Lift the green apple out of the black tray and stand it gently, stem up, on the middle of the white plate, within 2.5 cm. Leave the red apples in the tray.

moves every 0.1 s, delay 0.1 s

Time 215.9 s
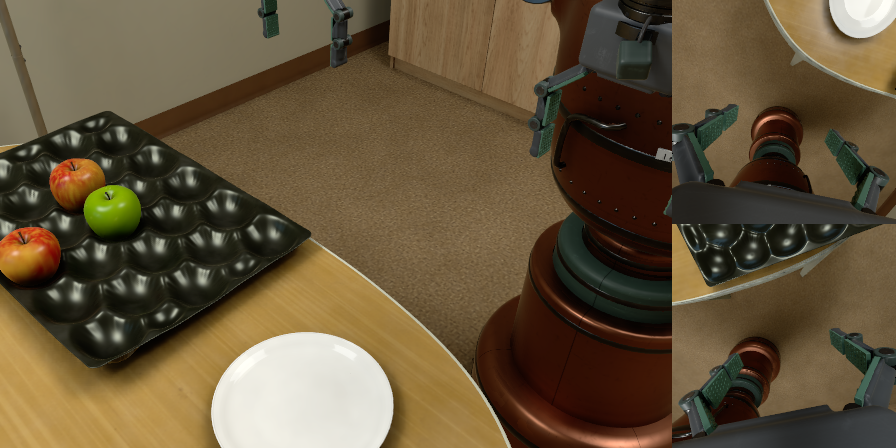C538 R487601483500600500429500570138e514546567 L570595388500600500429500570138e633563340

hold
R499500500
R495500499499502500500e498504500
R488501498498505501500e495510500
R478502495496508501500e491518500
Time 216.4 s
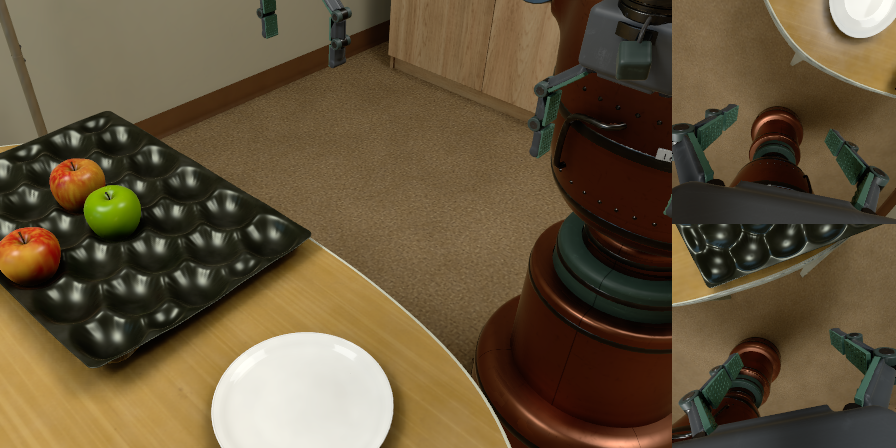C538 R486601483500600500430500571138e514545567 L569595388500600500429500570138e633563340

R468504494494511502500e489523499
R460507491493514502500e486528496
R453511488492517502500 L501500500
R447515484492519502500e479538486
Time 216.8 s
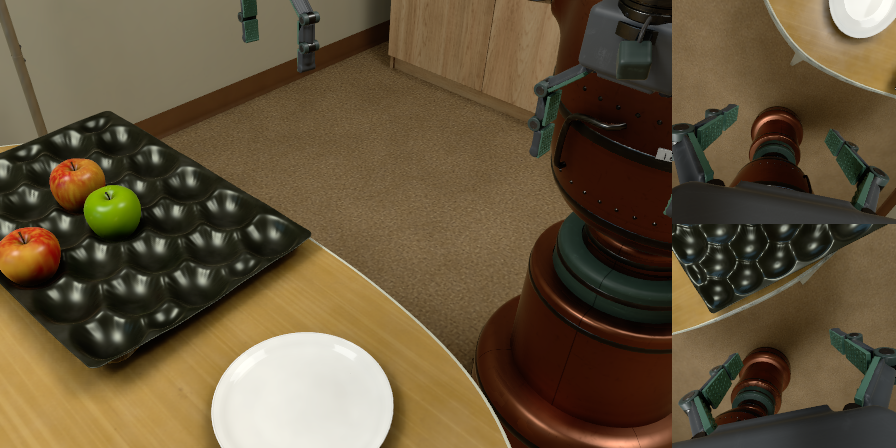C538 R473603480498600492442505582138e509556566 L569595388500600500429500570138e633563340

R443519480493521502500e478538481
R442523475494521503500e475537472
R444527469496521504500e475535465
R447529463498520504500e474534456
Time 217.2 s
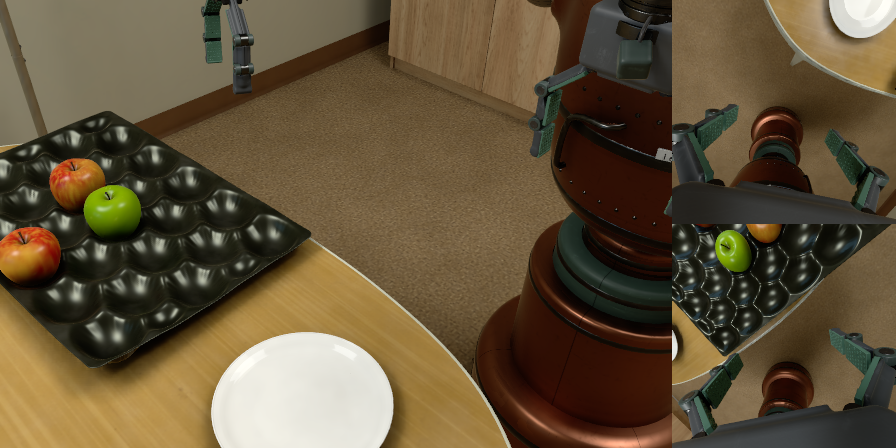C538 R456609474494599486461511591138e503566560 L570595388500600500429500570138e633563340

R451528457499519505500e476529451
R456525453501517507500e478523446
R461520450502515509500e481517444
R467514450503514510500e484510443
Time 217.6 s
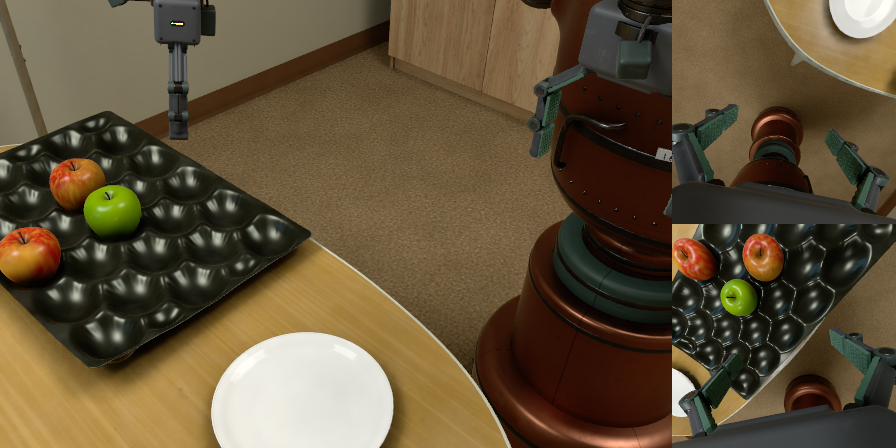C538 R438620457486598489483509598138e492578538 L569595388500600500429500570138e633563340

R472508451504512511500e488506445
R477503454504510512500e491501448
R482498459504508512500e495499455
R486495466503506510500e497497463
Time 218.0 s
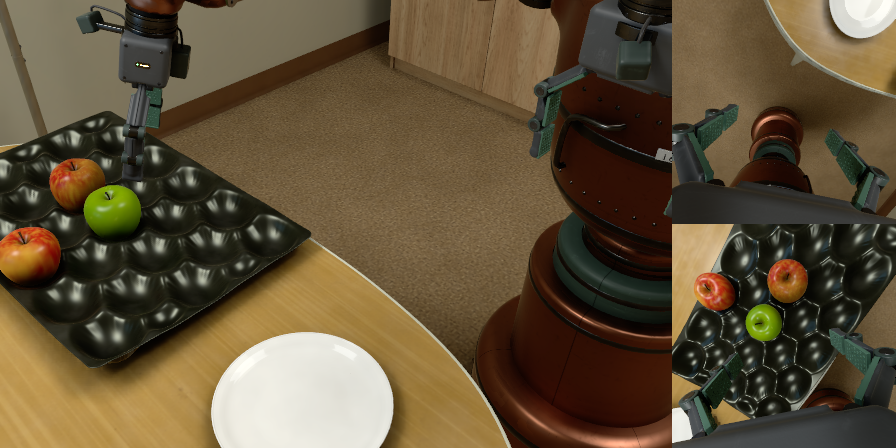C538 R429622441474596497495502600138e489580520 L570595388500600500429500570138e633563340

R490494474502504509500e498497472
R493495483501503506500e500498484
hold
R499498497500501502500
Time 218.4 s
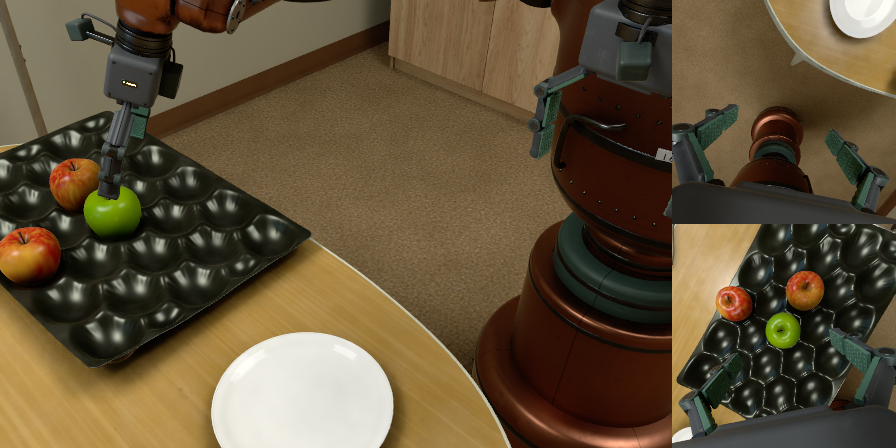C538 R426621434467594500499500600138e488579512 L569595388500600500429500570138e633563340

hold
hold
hold
hold
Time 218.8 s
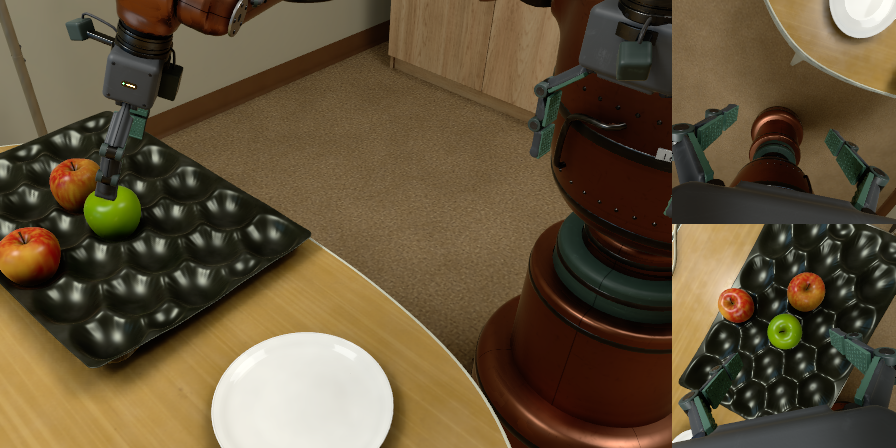C538 R426620434466594500500500600138e488579511 L570595388500600500429500570138e633563340

hold
hold
R501499501
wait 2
R500499500
R500499500
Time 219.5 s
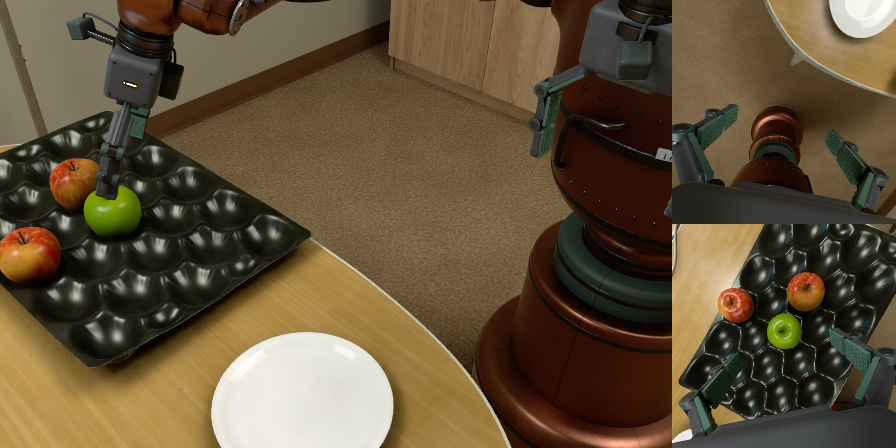C538 R426620434466594500500500600138e488579512 L570595388500600500429500570138e633563340

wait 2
R497508500500500500463
R493519500
R489531500
R487536500
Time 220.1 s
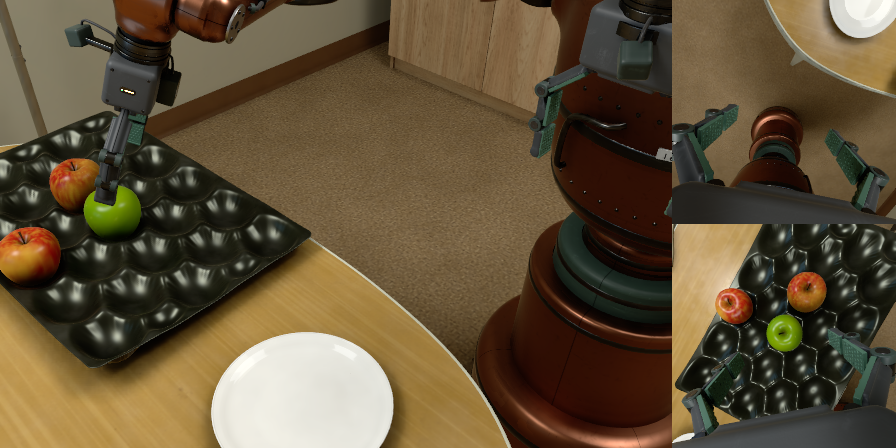C538 R425624434466594500500500600131e488580511 L570595388500600500429500570138e633563340

R488535500
R489529501
R493522500
R495515500
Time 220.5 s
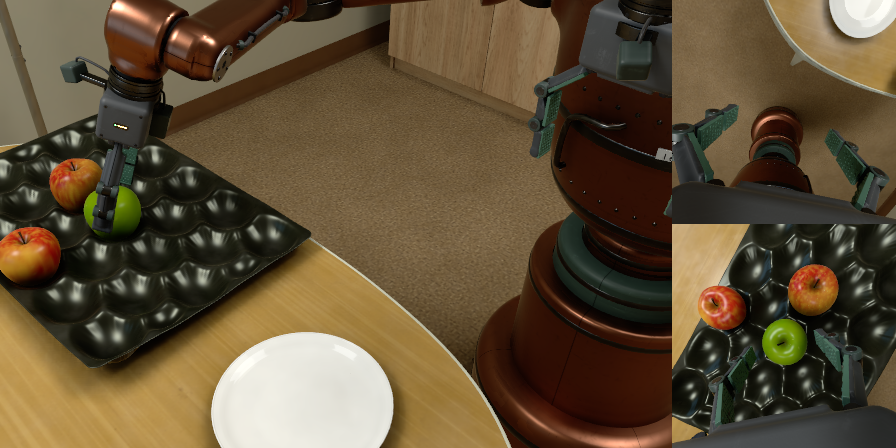C538 R420636434466594500500500600101e489586510 L570595388500600500429500570138e633563340

R497507500
hold
hold
hold
R500500500500499500470
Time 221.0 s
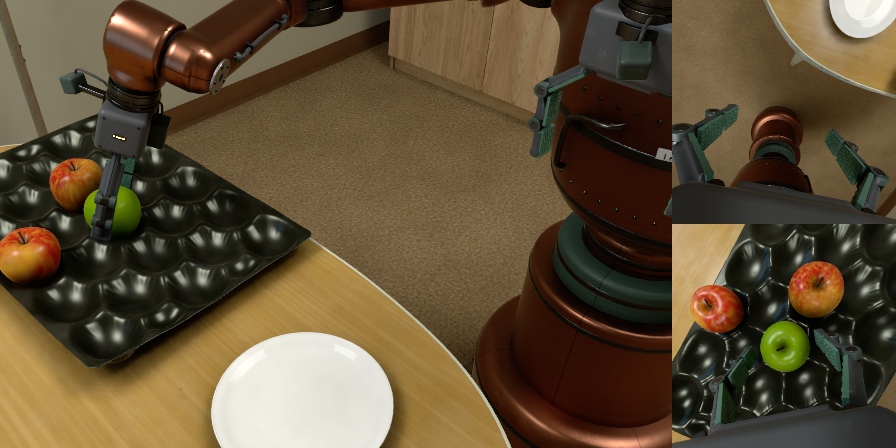C538 R419638434466594500500500600101e489587509 L570595388500600500429500570138e633563340

hold
hold
hold
hold
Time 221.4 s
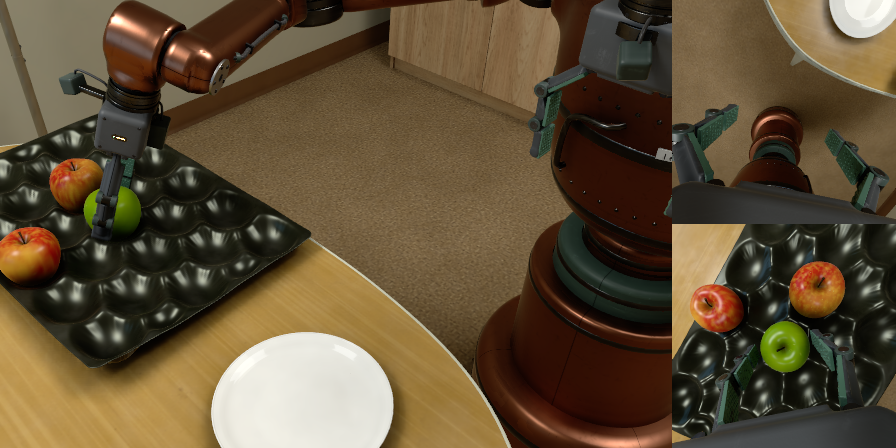C538 R419638434466594500499500600082e489587510 L570595388500600500429500570138e633563340

hold
R501499500
hold
R501495500500500500495
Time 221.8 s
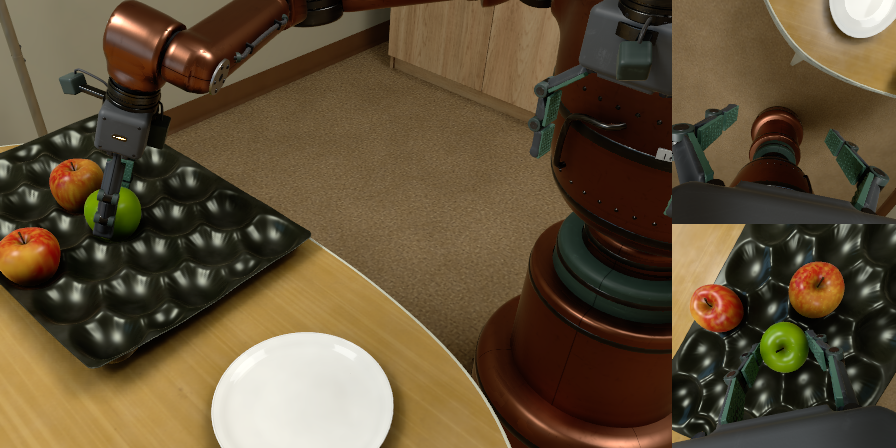C538 R419638434466594500499500600075e489587510 L569595388500600500429500570138e633563340

R501489500
R500478500
R500467500
R500458501e499479498
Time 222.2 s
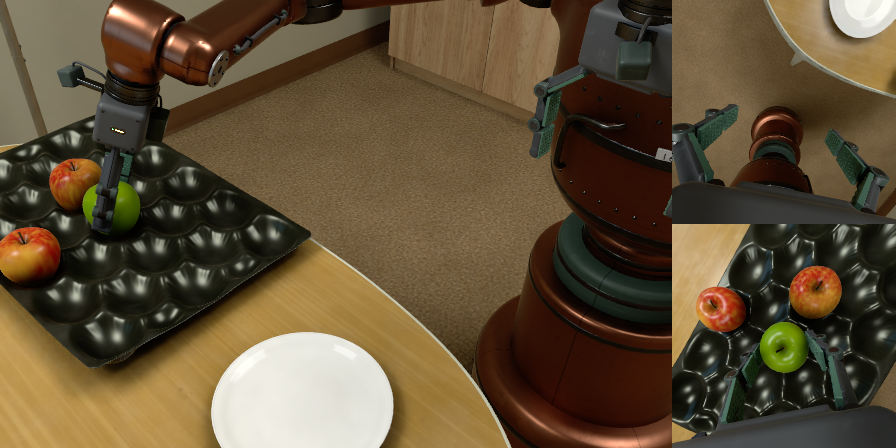C538 R419634434466594500499500600074e489586509 L569595388500600500429500570138e633563340

R501454501
R501457501
R501464500
R500475500
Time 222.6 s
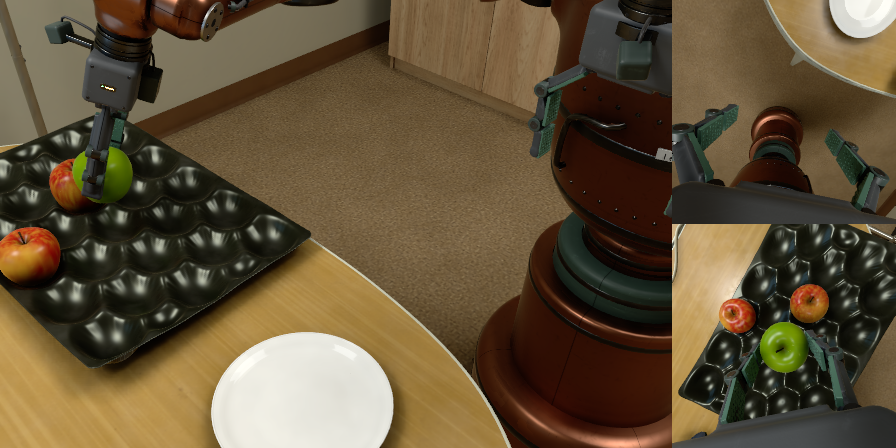C538 R419619434466594500499500600074e488578508 L570595388500600500429500570138e633563340

R500486500
hold
hold
hold
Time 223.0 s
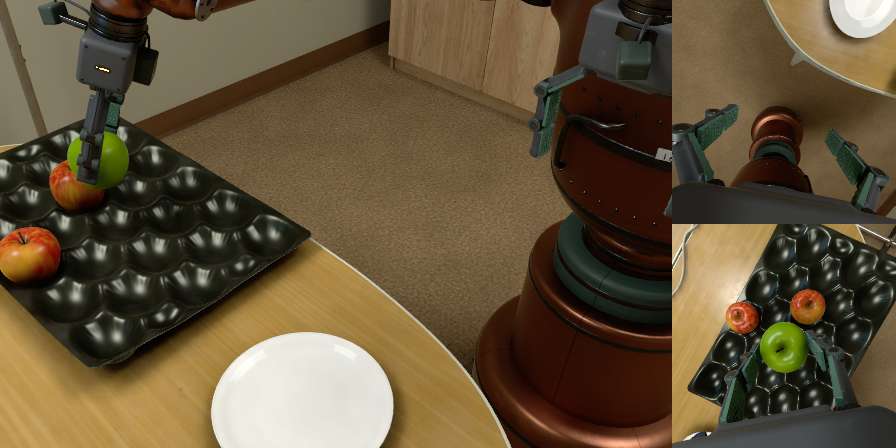C538 R419615434466594500499500600074e488576507 L569595388500600500429500570138e633563340

R508498492500498500500
R516498483499495500500
R527497472500492500500
R534497465500489500500
R541497457500487500500e501500485
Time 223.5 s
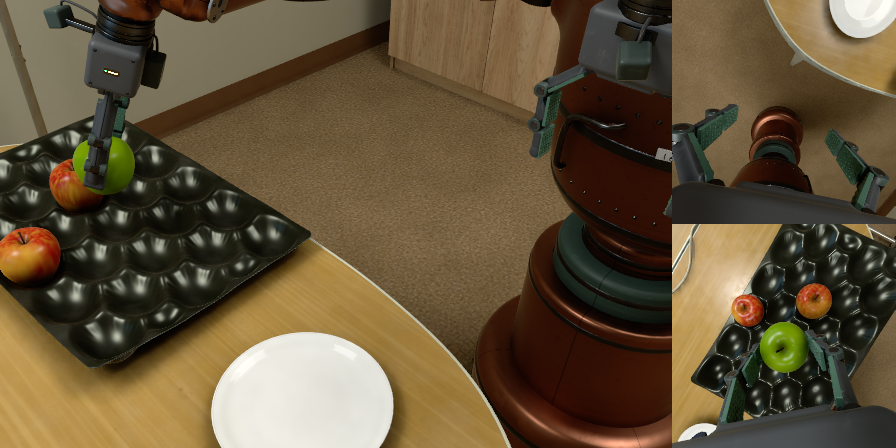C538 R425615428466594498493500600074e489577505 L569595388500600500429500570138e633563340

R545498452500485500500e502501482
R548499449500484500500e503501479
R549500449500484500500
R549500449500484500500
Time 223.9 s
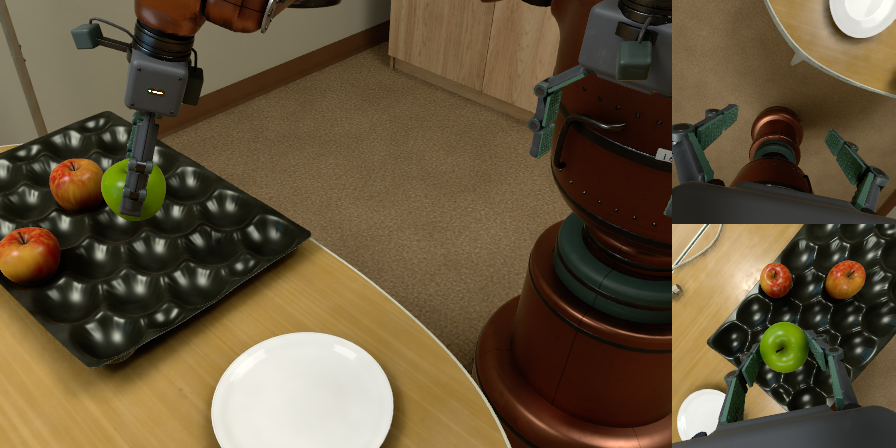C538 R438615414466594493478500598074e489577500 L570595388500600500429500570138e633563340

R549501449500484500500
R549502449500484500500
R549503449499484500500
R549504449499484499500e509502467
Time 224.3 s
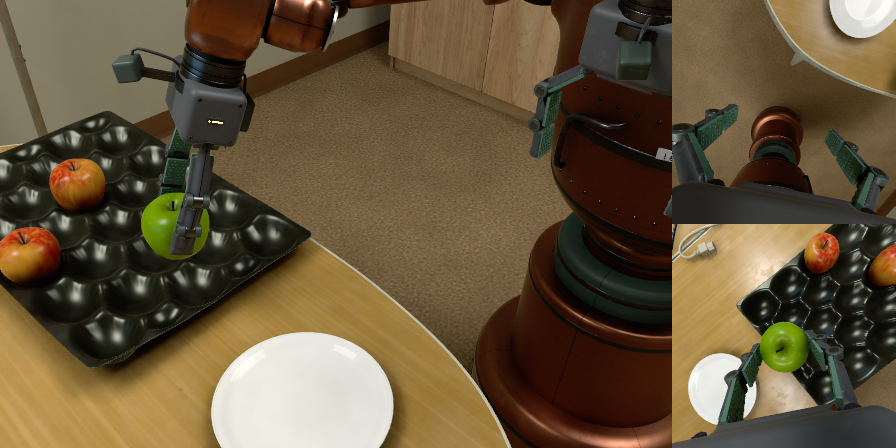C538 R457616394469594486458499591074e492580487 L569595388500600500429500570138e633563340

R549506449499484499500e511502466
R548509450500483500500e513503465
R548511450500484500500e515505465
R547516452500484500500e516508465
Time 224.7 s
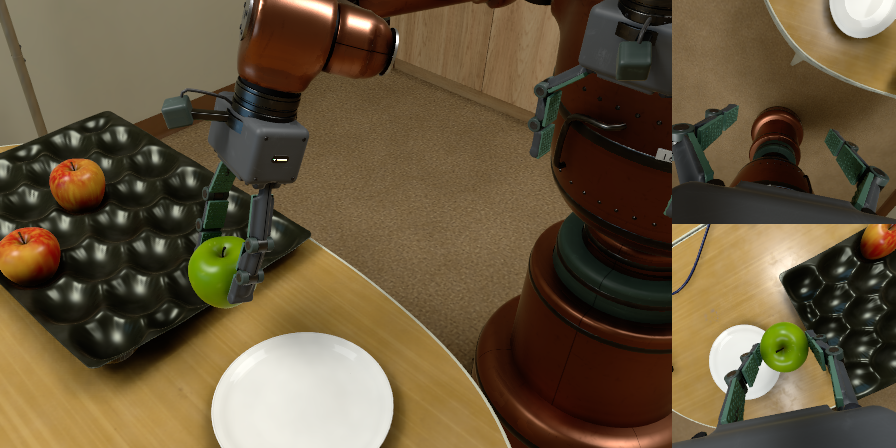C538 R473618377472594480441500581074e496580474 L570595388500600500429500570138e633563340

R545520454499484500500e516510467
R537524461499486500500e514512474
R529525470499488500500
R518523481499491500500
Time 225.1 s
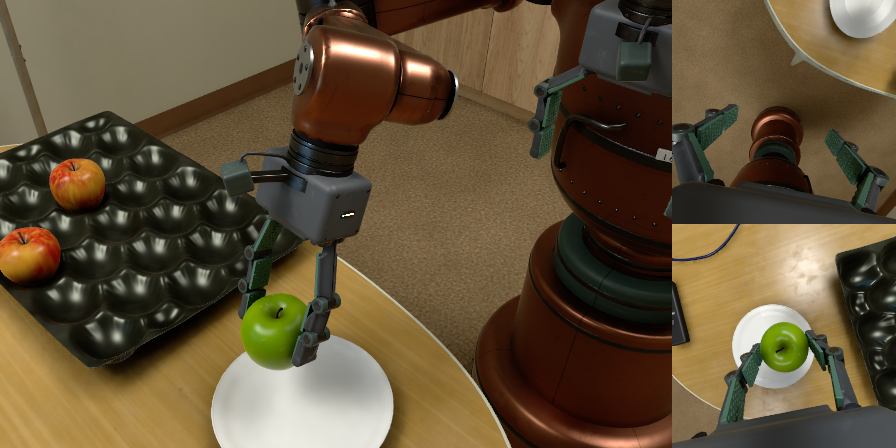C538 R488626361477594476428500569074e501584464 L570595388500600500429500570138e633563340

R510519490499494500500
R505511496
hold
hold
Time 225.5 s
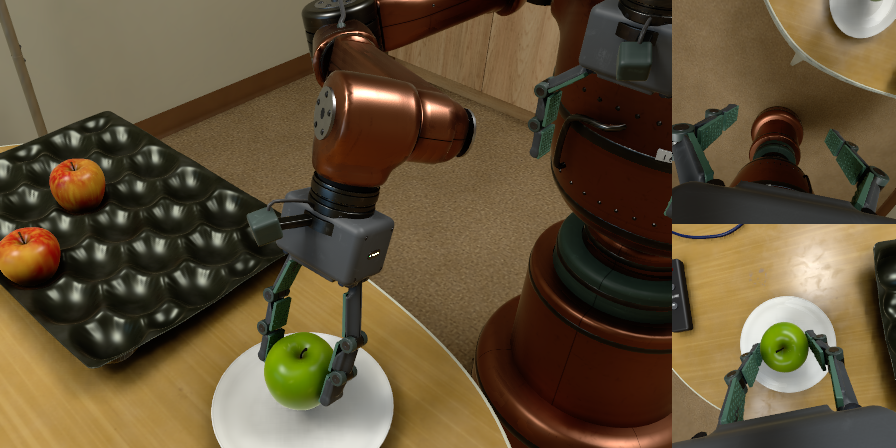C538 R491632357478594473423500564074e502587463 L569595388500600500429500570138e633563340

hold
hold
R500505501
R500512501
R500516500
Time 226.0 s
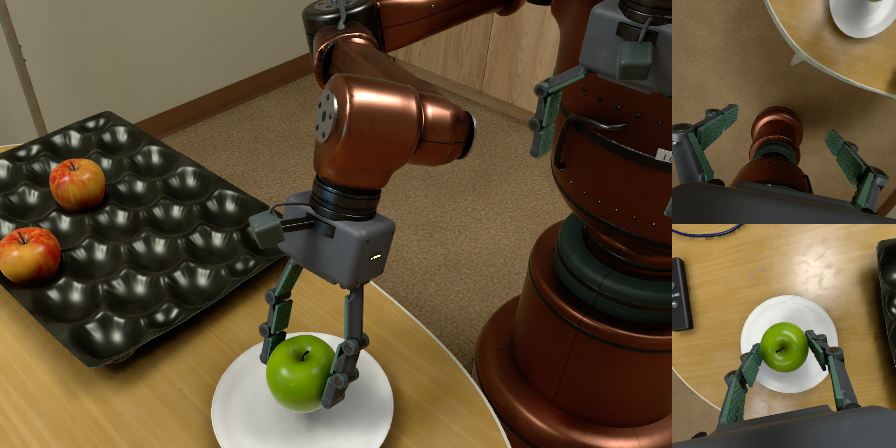C538 R491633357478594473423500564074e502588463 L570595388500600500429500570138e633563340

R500515500
R501510500
R501507500
hold
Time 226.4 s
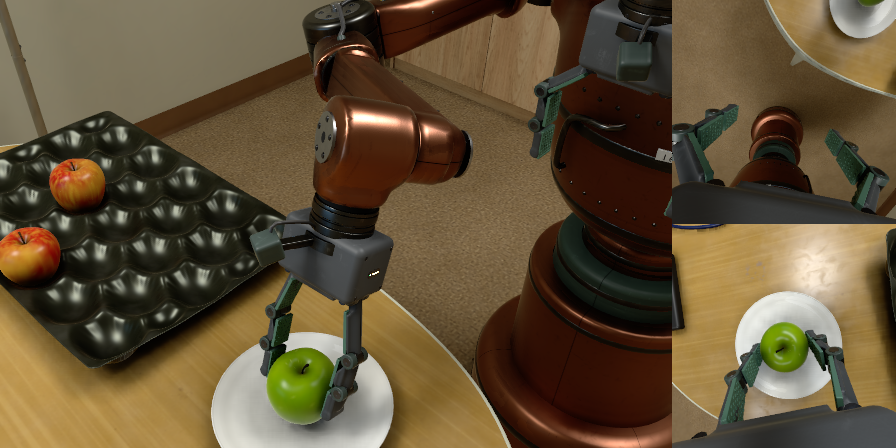C538 R491638357478594473423500564074e503591463 L570595388500600500429500570138e633563340

hold
hold
R500501501500500500529
hold
